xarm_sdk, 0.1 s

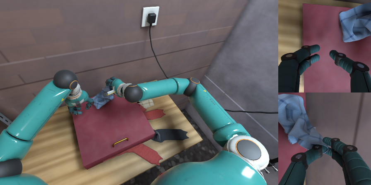R 647 37 916, 83 16 -53, 52 10 85, 0, tips 0 -2 145, 12 4 148, -12 4 146. L 576 199 881, 17 -5 -98, 1 -100 5, 20, tips 0 19 145, 12 -18 147, -12 -18 147. Base. Camera 149 163 1447, 56 -35 -75, -44 -89 8
right.set_servo_cartesian([647.4, 37.3, 916.1, 122.1, 0.0, 100.6])
right.set_gripper_position(0)
right.move_thumb(0.0, -1.7, 145.1)
right.move_index(11.5, 4.3, 148.1)
right.move_middle(-11.5, 4.3, 146.5)
left.set_servo_cartesian([576.1, 198.9, 881.4, 176.8, -9.5, 1.3])
left.set_gripper_position(133)
left.move_thumb(0.0, 18.9, 145.4)
left.move_index(11.5, -17.9, 146.7)
left.move_middle(-11.5, -17.9, 146.7)
base.move(0.0, 0.0, 0.0)

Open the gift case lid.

right.set_servo_cartesian([647.6, 37.3, 915.9, 122.1, 0.0, 100.6])
right.move_thumb(0.0, 30.0, 121.4)
right.move_index(11.5, -25.6, 129.7)
right.move_middle(-11.5, -22.0, 130.7)
left.set_servo_cartesian([574.3, 193.0, 852.4, 176.8, -9.5, 1.3])
left.move_thumb(0.0, 19.2, 145.5)
left.move_index(11.5, -17.7, 146.2)
left.move_middle(-11.5, -17.7, 146.2)
